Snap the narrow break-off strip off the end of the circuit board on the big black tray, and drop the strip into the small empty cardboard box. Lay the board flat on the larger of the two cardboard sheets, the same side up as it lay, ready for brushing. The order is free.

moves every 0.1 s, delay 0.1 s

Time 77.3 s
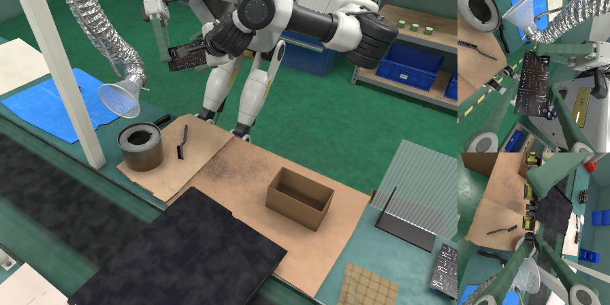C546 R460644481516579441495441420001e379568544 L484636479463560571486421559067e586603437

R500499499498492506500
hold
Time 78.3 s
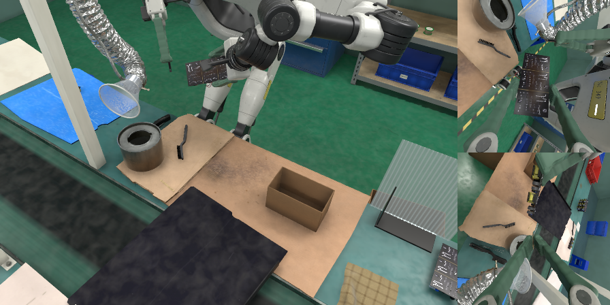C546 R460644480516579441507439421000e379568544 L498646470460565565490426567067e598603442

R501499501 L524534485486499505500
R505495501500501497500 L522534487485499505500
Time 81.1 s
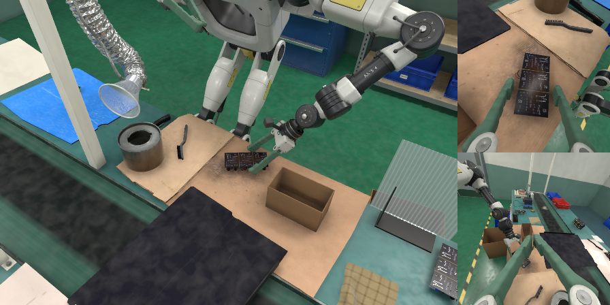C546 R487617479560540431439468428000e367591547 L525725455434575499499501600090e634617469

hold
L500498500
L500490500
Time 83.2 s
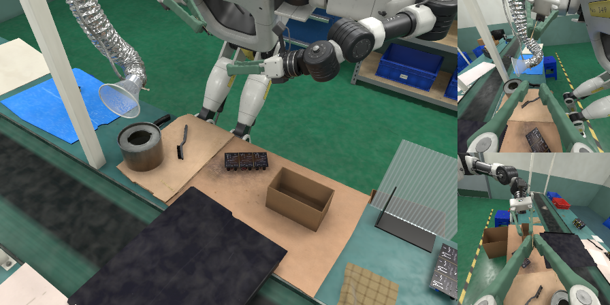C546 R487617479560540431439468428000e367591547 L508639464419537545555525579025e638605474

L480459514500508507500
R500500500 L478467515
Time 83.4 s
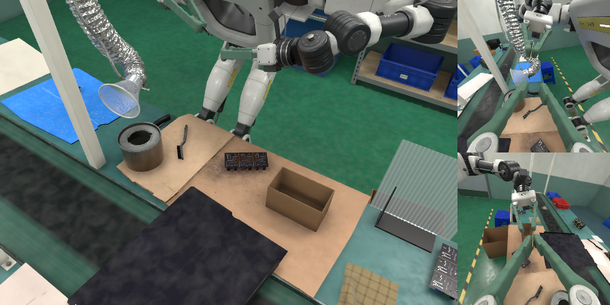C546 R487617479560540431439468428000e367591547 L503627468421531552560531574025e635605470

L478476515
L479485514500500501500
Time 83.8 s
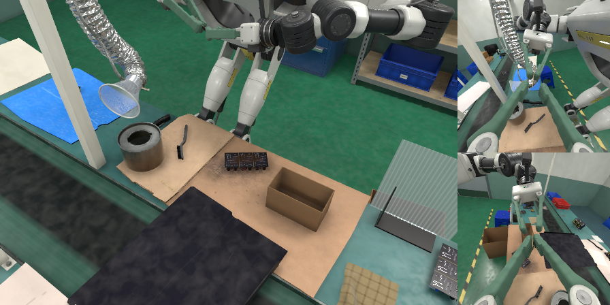C546 R487617479560540431439468428000e367591547 L495618474422529555562532572025e629606463

L490501506
L495501503
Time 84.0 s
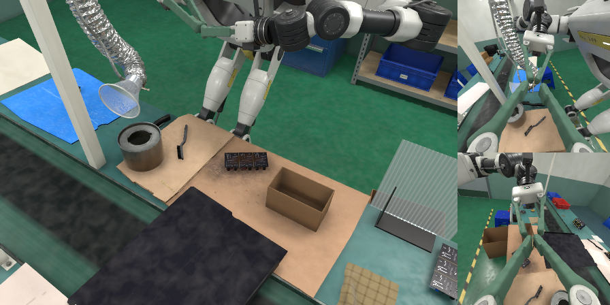C546 R487617479560540431439468428000e367591547 L491618476421529555562532572025e627606461

hold
hold
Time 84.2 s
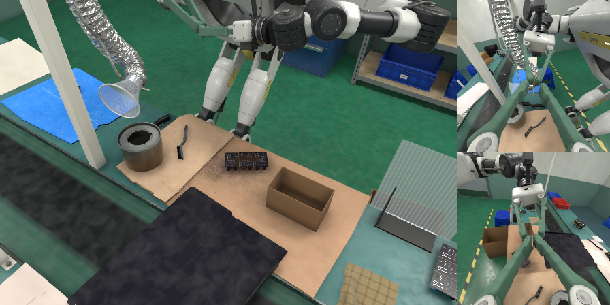C546 R487617479560540431439468428000e367591547 L490618477421529555562532572025e626607460

L500500500500500500476
hold
hold
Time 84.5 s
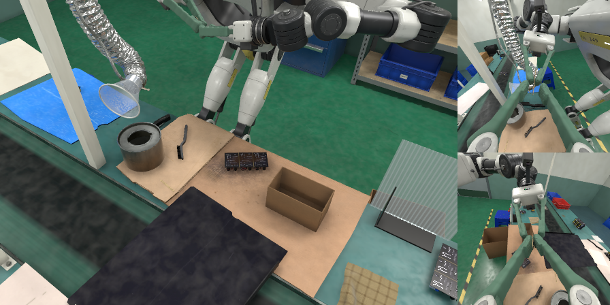C546 R487617479560540431439468428000e367591547 L490618477421529555562532572025e626607460

hold
hold
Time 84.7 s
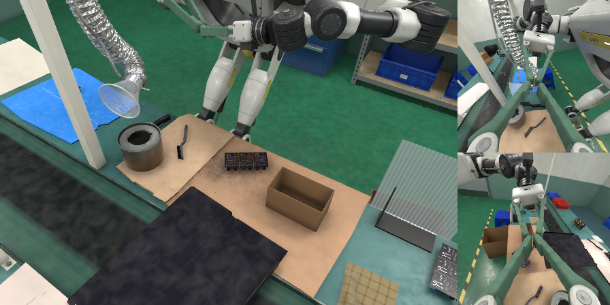C546 R487617479560540431439468428000e367591547 L490618477421529555562532572008e626607460

hold
hold
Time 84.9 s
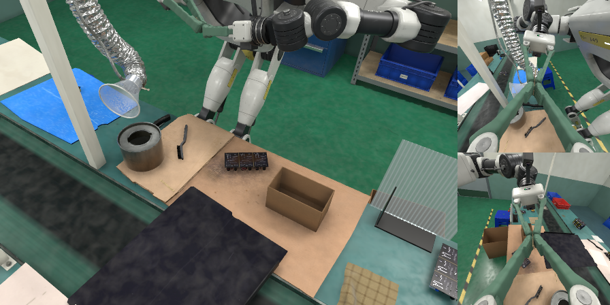C546 R488617479560540431439468428000e367591547 L490618477421529555562532572000e626607460

hold
R500500500500501500514
hold
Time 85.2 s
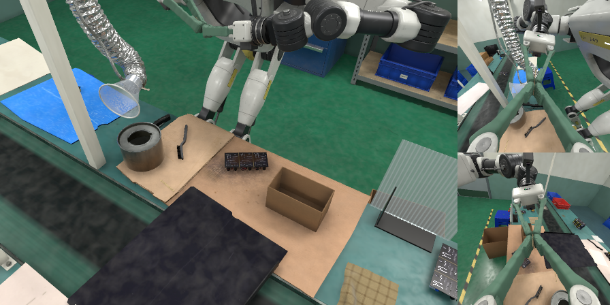C546 R488617479560540431439468428000e367591547 L490618477421529555562532572000e626607460

R500500500500500500500
hold
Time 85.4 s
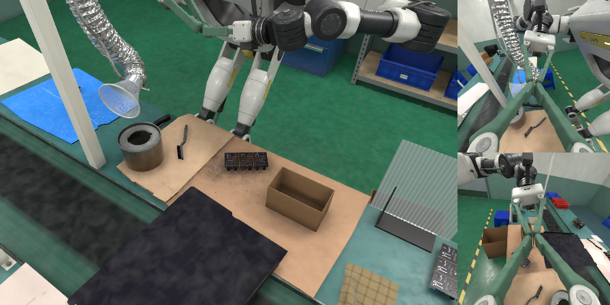C546 R488617479560540430438468428012e367591546 L490618477421529555562532572000e626607460

hold
hold
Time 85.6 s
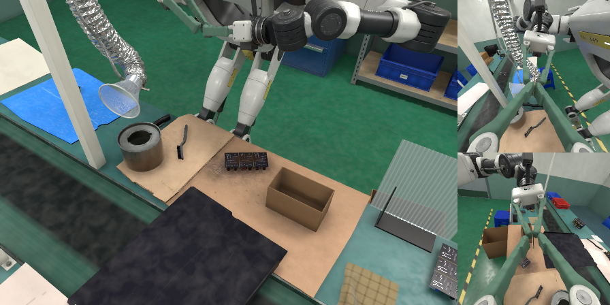C546 R487617479560540431438468428020e367591547 L490618477421529555562532572000e626607460

R497498504 L505501497
R491494510 L513502490
R486489515 L521508482499499499500
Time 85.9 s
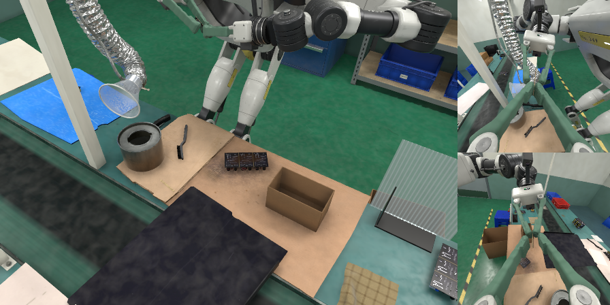C546 R487617480560540431438468428020e367590547 L491618476421529555562532572000e627606461

R484487519 L527518476498498497500
R484485519500500500520 L531526472497496494500
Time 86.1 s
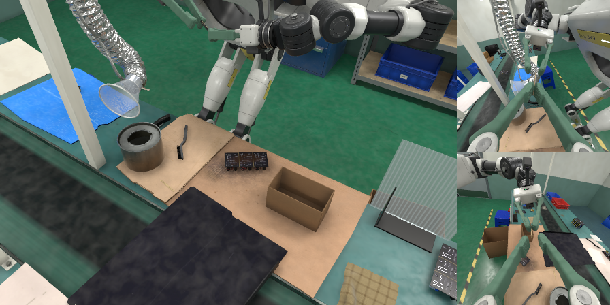C546 R484615483560540430438468428020e364589551 L495619472421529554561532572000e630606464

R485484517 L531530470496494491500
R487485515500500500540 L530532470495493489500
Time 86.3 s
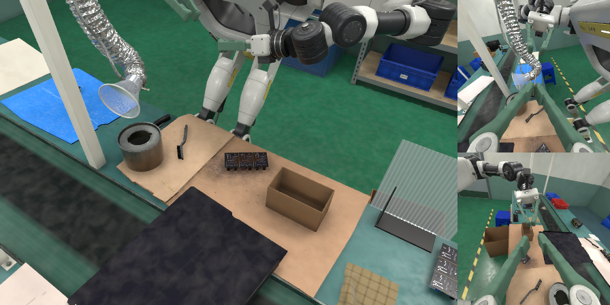C546 R480611488560539430438468429020e361586556 L502625466420533551560531574000e634605468

R489488512500500500540 L529533470494493488500
R493492508501500500530 L529534469494492487500
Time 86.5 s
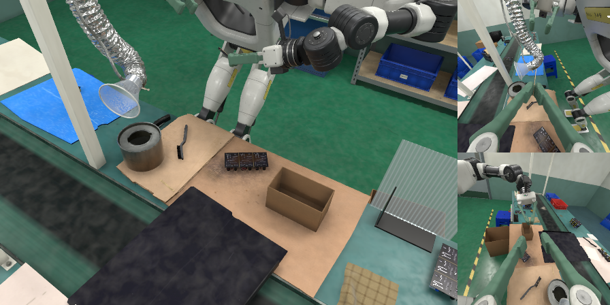C546 R477608491560539430438468429040e358583561 L509632459421541545558529576000e636605470

L529535469493491486500
R500499500 L528536469493491485500
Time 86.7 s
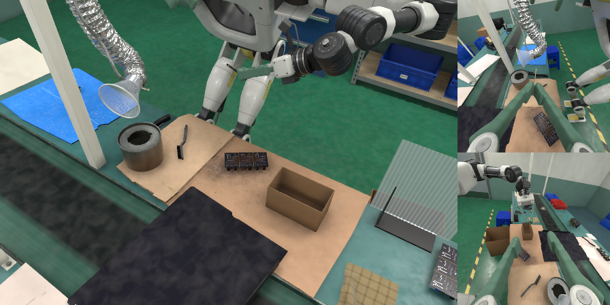C546 R475606493560539430438468429068e357582564 L516640452422550538556527578000e637604472

L528536469493490485500
L528535469493490485500
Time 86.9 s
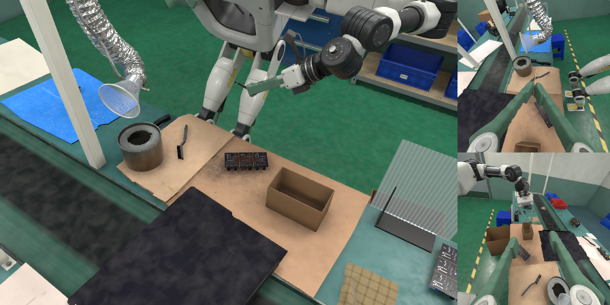C546 R476606493560540430438468428070e357582564 L522648445425559530553526581000e638604473

L529535469493490486500
L529535470492491486500
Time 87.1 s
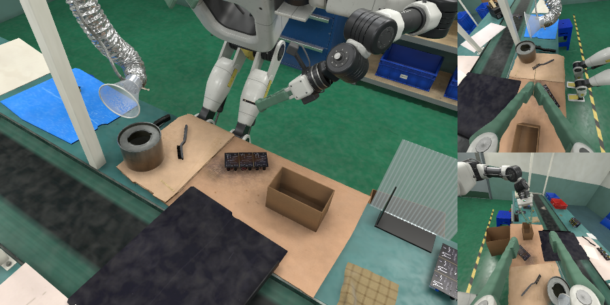C546 R475606493560540430438468428070e357582564 L528656438430568522550524583000e638604473

L529536470493491486500
L528536470493491486500
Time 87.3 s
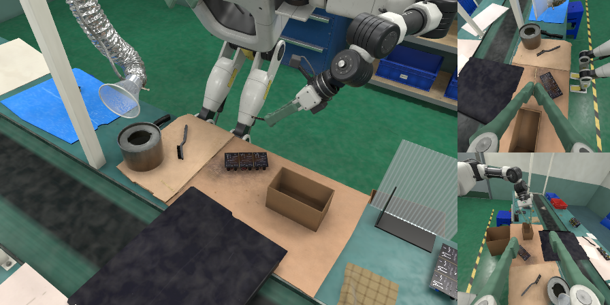C546 R475606493560540430438468428070e357582564 L535663432436576513546524585000e638604473

L527536469493491487500
L527537471494491488500
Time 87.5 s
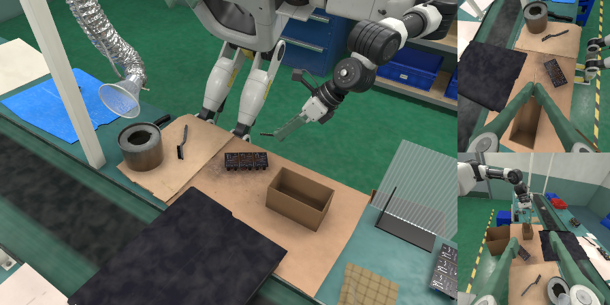C546 R475606493560540430438468428070e357582564 L541671425444582505543524587000e638605473

L527537471494492489500
L525538473495494492500
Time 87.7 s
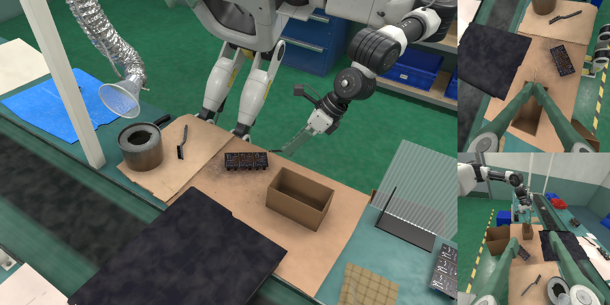C546 R475606493560540430438468428070e357582564 L547680419451587499539524589000e637606472

L522538476497496495500
L518536479
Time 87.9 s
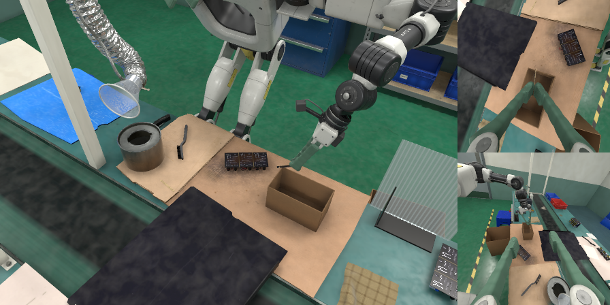C546 R475606493560540430438468428070e357582564 L553688413457590494537524590000e636607470

L514533485
L508527490
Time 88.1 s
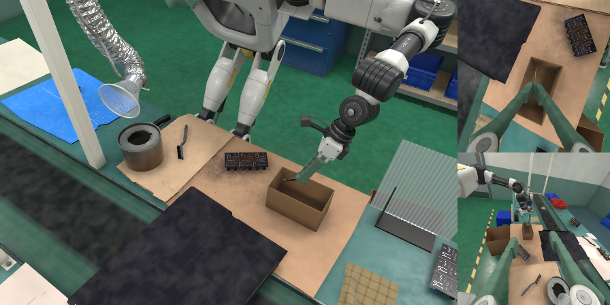C546 R475606493560540430438468428070e357582564 L558696408459591492536524590000e635608469

L504521495
R500500500 L501513498e499500498
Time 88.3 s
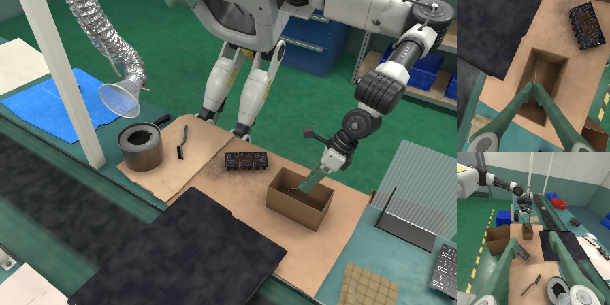C546 R475606493560540430438468428070e357582564 L560703405459591492536524590000e634610468

L500505500e500498499
Le501498500
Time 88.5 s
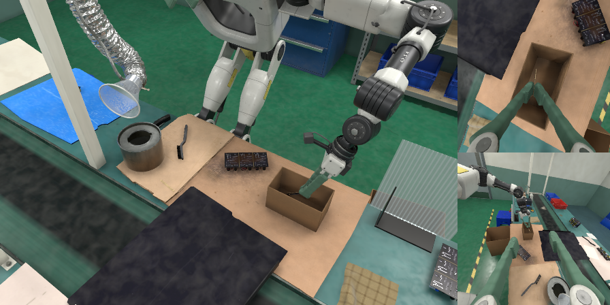C546 R475606493560540430438468428070e357582564 L560706405459591492536524590000e634610468

hold
hold
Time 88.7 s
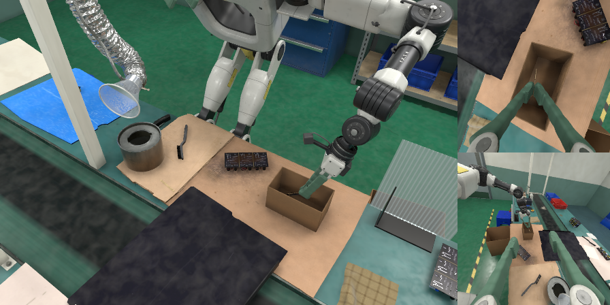C546 R475606493560540430438468428070e357582564 L560706405459591491536525590000e634610468

hold
L500500499500500500514
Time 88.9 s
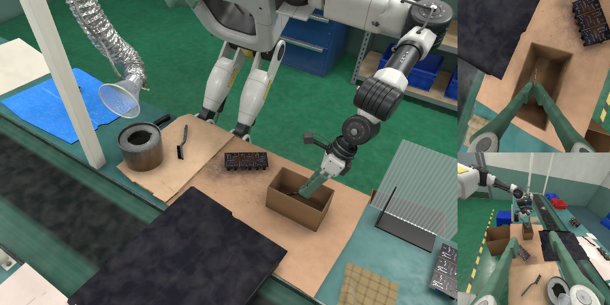C546 R476606493560540430438468428070e357582564 L560706405459591491536525590000e634610468

hold
hold
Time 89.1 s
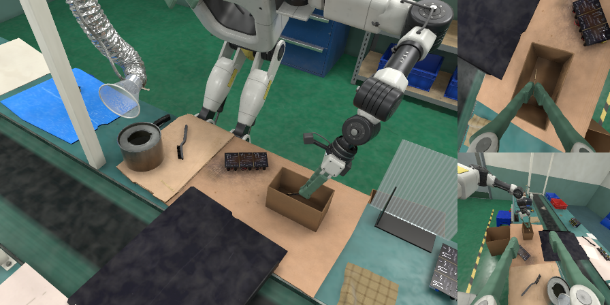C546 R475606493560540430438468428070e357582564 L560706405459591491536525590002e634610468

hold
hold
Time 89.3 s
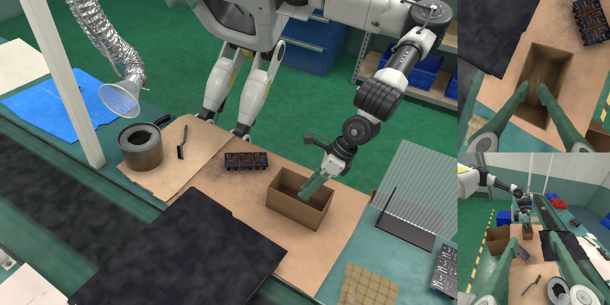C546 R475606493560540430438468428070e357582564 L560706405459591491536525590020e634610468

hold
L500494501
L500482501
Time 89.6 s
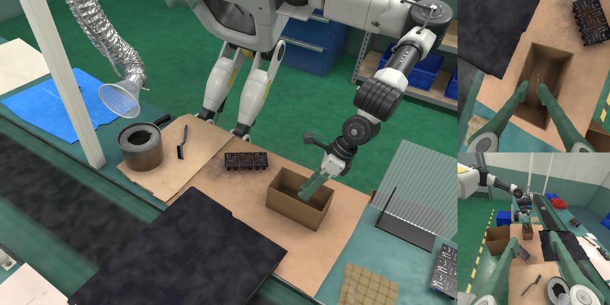C546 R475606493560540430438468428070e357582564 L560706405459591491536525590020e634610468

L501471500
L502465500
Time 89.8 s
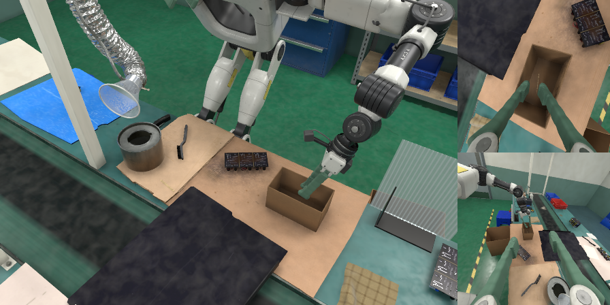C546 R476606493560540430438468428070e357582564 L560702405459591491536525590020e634609468

L503463501500500500540
L504463502500500500540
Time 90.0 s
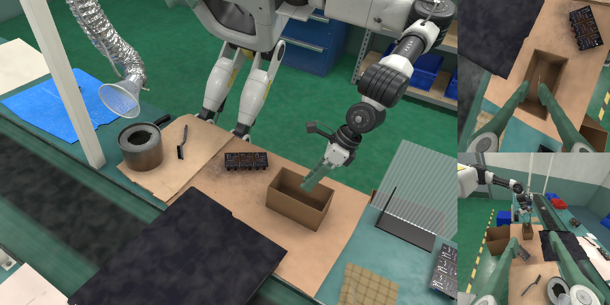C546 R476606493560540430438468428070e357582564 L561694405459591491536525590020e635608470

L504468501501500500540
L502476501501501500540
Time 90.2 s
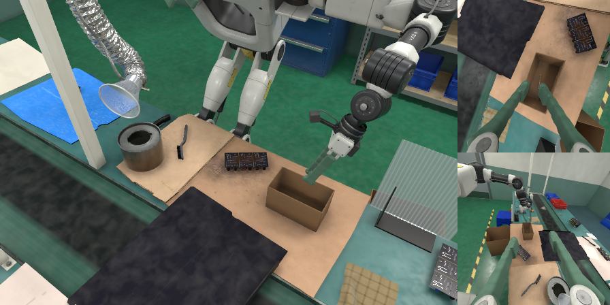C546 R475606493560540430438468428070e357582564 L561686405459591490535526590027e637606471

L501485500501501500531
hold
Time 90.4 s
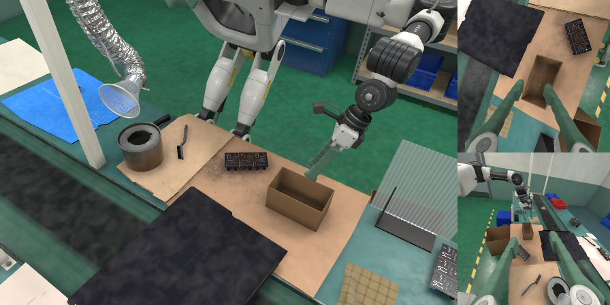C546 R476606493560540430438468428070e357582564 L562681406459591491536525590046e637605471

L499499500
hold
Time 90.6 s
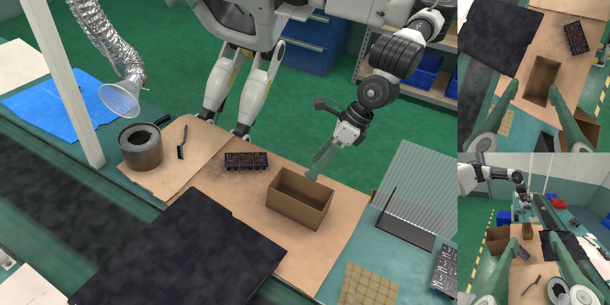C546 R475606493560540430438468428070e357582564 L562679405458591492536525590070e636605471

hold
hold
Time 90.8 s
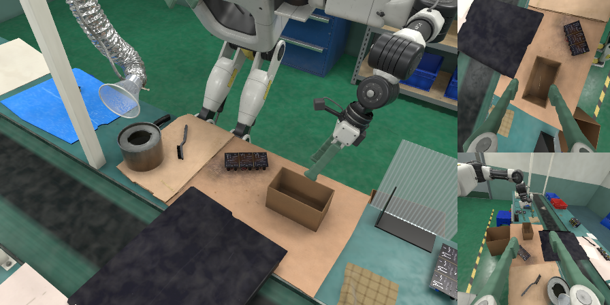C546 R476606493560540430438468428070e357582564 L562679406458591492536525590070e636605471

hold
hold
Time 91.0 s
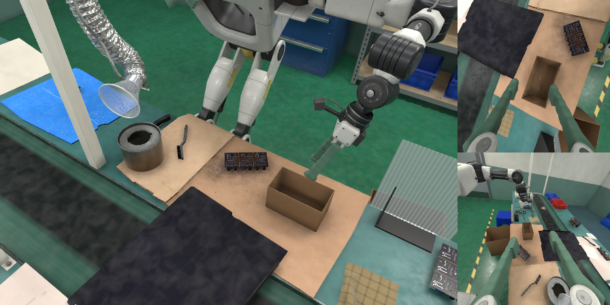C546 R475606493560540430438468428070e357582564 L562679406458591492536525590070e636605471

hold
hold
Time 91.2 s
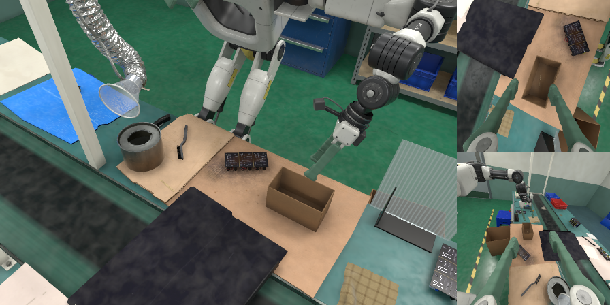C546 R475606493560540430438468428070e357582564 L562679406458591492536525590070e636605471

hold
hold
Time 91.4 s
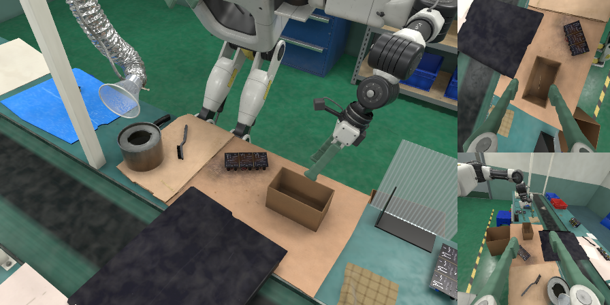C546 R475606493560540430438468428070e357582564 L562679406458591492536525590070e636605471

done
